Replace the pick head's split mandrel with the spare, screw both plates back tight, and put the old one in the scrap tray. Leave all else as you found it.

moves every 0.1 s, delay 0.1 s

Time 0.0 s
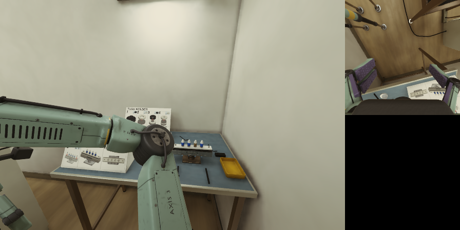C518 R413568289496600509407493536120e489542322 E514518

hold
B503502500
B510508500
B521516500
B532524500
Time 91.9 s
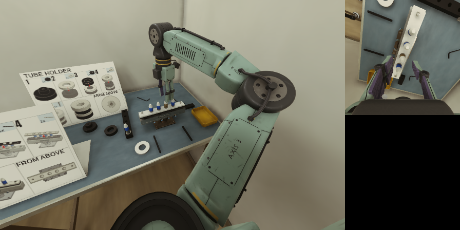C543 R494575372501600500439500579048e554535308 E484543

R491523496500519501500
R496529498500509500500
R499531499
R500527500
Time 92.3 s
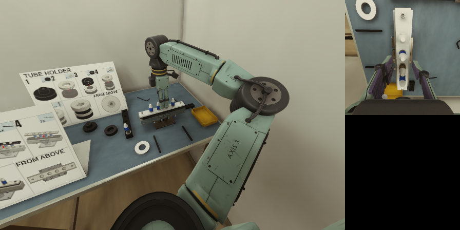C543 R490585371500600500460500591048e555539310 E484543

R500520500e504508501
R500514500e502504500
R500508500e501502500
R500505500
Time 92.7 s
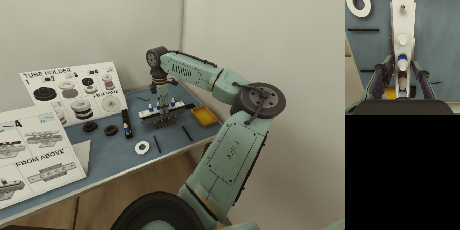C543 R490593371500600500460500591048e556543311 E484543

hold
hold
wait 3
R500500500500500500460
R500500500500500500460
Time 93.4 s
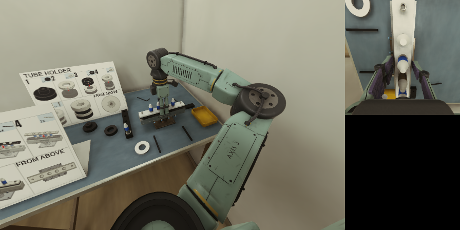C543 R490594371500600500459500591048e557544311 E484543

R500500500500500500460
R500500500500500500460
R500500500500500500463
hold
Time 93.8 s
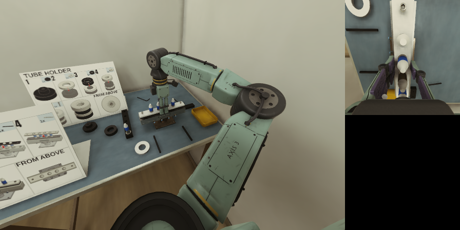C543 R490594371500600500459500591036e557544311 E484543

hold
hold
hold
hold
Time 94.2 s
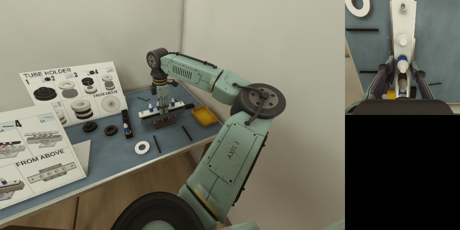C543 R490594371500600500459500591035e557544311 E484543

R500498500
R500495500
R500490500
R500485500
R500479500
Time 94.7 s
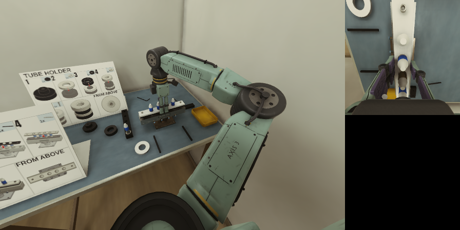C543 R490592371500600500459500591035e556543310 E484543

R500475500e495488498
R500472500e494486497
R501470498e495486496
R506475489e503488490
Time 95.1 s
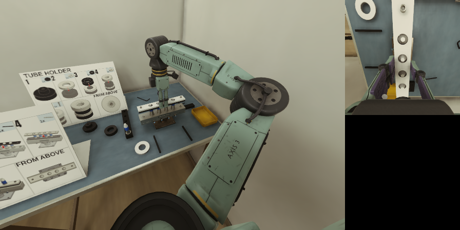C543 R490582371500600500459500591035e555539310 E484543

R513483478e513492482
R520495465e525499473
R523507457e532504466
R525518452e535509461
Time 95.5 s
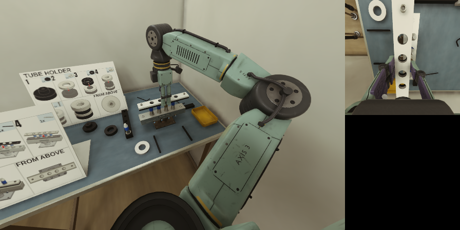C543 R495575362500600501459499591035e560536303 E484543

R525526453e533514461
R523532457e530519464
R519534464e525520469
R513539476e518521480
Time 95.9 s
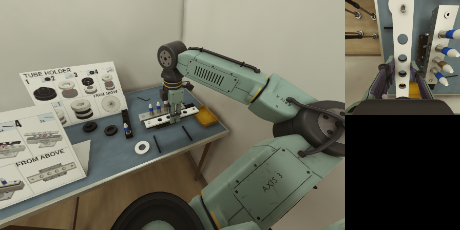C543 R505585344500600501459499591035e574541287 E484543

R506543487e512520490
R502542495e507518498
R501536498e505517501
R500526500e503512502
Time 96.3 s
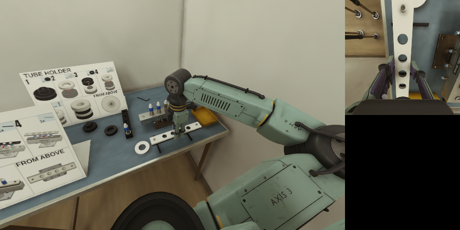C543 R509603336500600500459500591035e580549281 E484543

R499517500e502508501
R500509500500500500500e501505501
R500505500e501502500
R500502500
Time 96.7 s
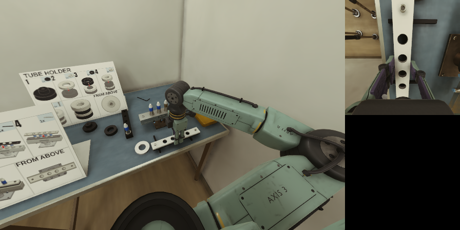C543 R509611336500600500459500591035e580554282 E484543

hold
hold
hold
R500500500
R500502500
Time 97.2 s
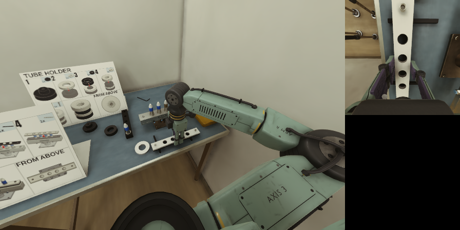C543 R509612336500600500459500591035e580554282 E484543

R500503500
R500503500
R500499500
hold
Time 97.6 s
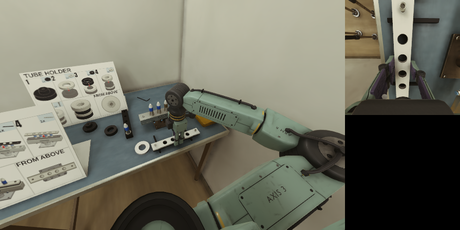C543 R509613337500600500459500591035e581554282 E484543

hold
hold
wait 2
R500500500500500500512
hold
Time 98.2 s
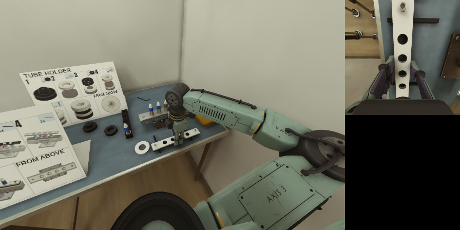C543 R509613336500600500459500591035e581554282 E484543

hold
hold
hold
hold
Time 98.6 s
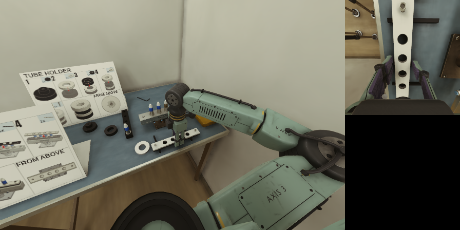C543 R509613337500600500459500591048e581554282 E484543

R500494500
R500487500500499500500
R500476502501495501500
R499467506503489501481e498490498
